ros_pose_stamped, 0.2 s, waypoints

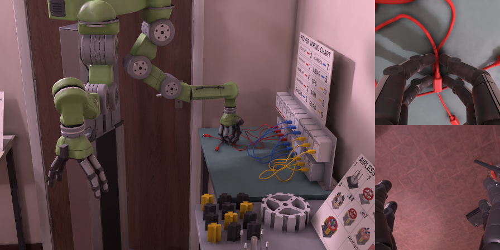R 296 -618 297, 0 0 -100, 100 7 0, 126, tips 18 -74 147, 18 74 147, -18 74 147, -18 -74 147. L 316 467 16, 2 5 -100, -49 -87 -6, 3, tips 19 9 147, 18 -10 147, -18 -14 147, -18 15 147. Base. Camera 1062 -1501 918, -41 83 -37, 89 45 1
right_pose: {position: {x: 0.2962, y: -0.6180, z: 0.2968}, orientation: {x: -0.682, y: -0.732, z: 0.000, w: 0.001}}
right_gripper: {position: 0.1261}
right_thumb: {thumb_x: 0.0184, thumb_y: -0.0739, thumb_z: 0.1467}
right_index: {index_x: 0.0184, index_y: 0.0737, index_z: 0.1467}
right_middle: {middle_x: -0.0184, middle_y: 0.0737, middle_z: 0.1467}
right_ring: {ring_x: -0.0184, ring_y: -0.0737, ring_z: 0.1467}
left_pose: {position: {x: 0.3159, y: 0.4673, z: 0.0163}, orientation: {x: -0.968, y: 0.251, z: -0.004, w: 0.028}}
left_gripper: {position: 0.0031}
left_thumb: {thumb_x: 0.0187, thumb_y: 0.0086, thumb_z: 0.1467}
left_index: {index_x: 0.0184, index_y: -0.0105, index_z: 0.1467}
left_middle: {middle_x: -0.0184, middle_y: -0.0138, middle_z: 0.1470}
left_ring: {ring_x: -0.0184, ring_y: 0.0146, ring_z: 0.1469}
base: {forward: 0.0000, left: 0.0000, turn_left: 0.000}

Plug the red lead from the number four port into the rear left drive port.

right_pose: {position: {x: 0.2964, y: -0.6178, z: 0.2969}, orientation: {x: -0.682, y: -0.732, z: 0.000, w: 0.002}}
right_thumb: {thumb_x: 0.0184, thumb_y: -0.0738, thumb_z: 0.1467}
right_index: {index_x: 0.0184, index_y: 0.0736, index_z: 0.1467}
right_middle: {middle_x: -0.0184, middle_y: 0.0736, middle_z: 0.1467}
right_ring: {ring_x: -0.0184, ring_y: -0.0736, ring_z: 0.1467}
left_pose: {position: {x: 0.3159, y: 0.4674, z: 0.0162}, orientation: {x: -0.968, y: 0.251, z: -0.004, w: 0.028}}
left_gripper: {position: 0.0000}
left_thumb: {thumb_x: 0.0187, thumb_y: 0.0036, thumb_z: 0.1467}
left_index: {index_x: 0.0184, index_y: -0.0055, index_z: 0.1467}
left_middle: {middle_x: -0.0184, middle_y: -0.0131, middle_z: 0.1462}
left_ring: {ring_x: -0.0184, ring_y: 0.0140, ring_z: 0.1461}
